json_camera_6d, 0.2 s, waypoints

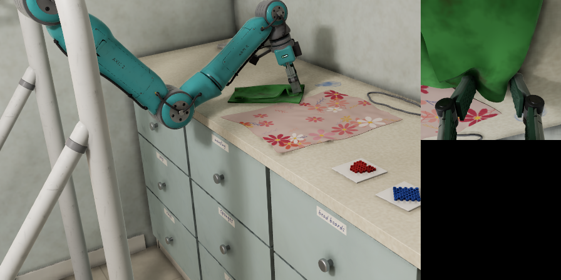R 256 -161 1754, 35 87 35, 9 -41 91, 46. Camera 600, -9 -91 -40
{"arm": {"position": [0.256, -0.161, 1.754], "rotation": [-0.931, 0.291, 0.223, 0.090, -0.409, 0.908], "gripper": 0.046}}

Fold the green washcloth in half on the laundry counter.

{"arm": {"position": [0.255, -0.172, 1.747], "rotation": [-0.930, 0.292, 0.225, 0.090, -0.411, 0.907], "gripper": 0.053}}
